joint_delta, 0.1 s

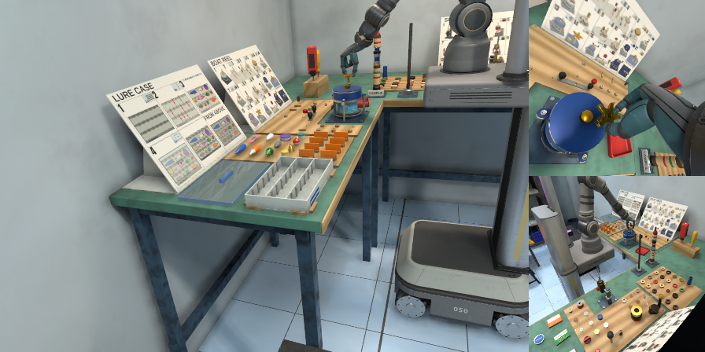R joints -12 5 1 135 -68 23 99, 435 29 958, 0 1 -100, 90 -43 -1, 10, tips 13 23 104, 13 54 106, 6 37 54. Torso joints 587. Base. Camera 149 1429 1223, 40 -82 -42, -91 -39 -11

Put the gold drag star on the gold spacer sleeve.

R499498500503498500502490t501506499i501494499m500500500 B500500500
